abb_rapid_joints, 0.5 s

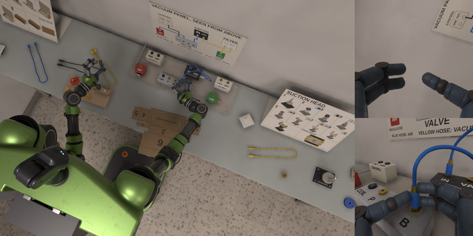R joints 12 17 64 86 -87 -9, 692 -135 65, 82 58 -6, 58 -81 6, 5, tips 0 -11 127, 12 11 130, -12 12 130. L joints 20 -17 134 52 -51 -35, 532 250 323, 84 -16 52, 46 -30 -84, 23, tips 0 20 130, 12 -19 130, -12 -19 131. Torso joints 639. Base. Camera 169 -328 1438, 21 8 -97, 39 -92 0
T_ROB_R: MoveAbsJ [12.1,17.5,64.2,85.6,-86.8,-8.7], vmax, fine, tool0;
T_ROB_R: g_MoveTo 5.2;
T_ROB_R: Set_thumb [0.0,-10.6,127.2];
T_ROB_R: Set_index [11.5,11.3,129.9];
T_ROB_R: Set_middle [-11.5,12.1,130.1];
T_ROB_L: MoveAbsJ [20.1,-17.3,134.2,52.3,-51.0,-35.2], vmax, fine, tool0;
T_ROB_L: g_MoveTo 22.6;
T_ROB_L: Set_thumb [0.0,20.3,129.6];
T_ROB_L: Set_index [11.5,-19.3,130.5];
T_ROB_L: Set_middle [-11.5,-19.4,130.6];
Set_torso [639.1];
Set_base [0.0,0.0,0.0];

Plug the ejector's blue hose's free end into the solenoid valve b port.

T_ROB_R: MoveAbsJ [12.2,17.9,61.3,85.7,-86.7,-10.6], vmax, fine, tool0;
T_ROB_R: g_MoveTo 0.0;
T_ROB_R: Set_thumb [0.0,6.2,114.5];
T_ROB_R: Set_index [11.5,-3.7,121.1];
T_ROB_R: Set_middle [-11.5,-3.8,121.2];
T_ROB_L: MoveAbsJ [19.9,-17.0,134.1,51.9,-51.1,-34.8], vmax, fine, tool0;
T_ROB_L: g_MoveTo 23.0;
T_ROB_L: Set_thumb [0.0,20.7,129.4];
T_ROB_L: Set_index [11.5,-19.3,130.3];
T_ROB_L: Set_middle [-11.5,-20.0,130.4];
Set_torso [638.0];
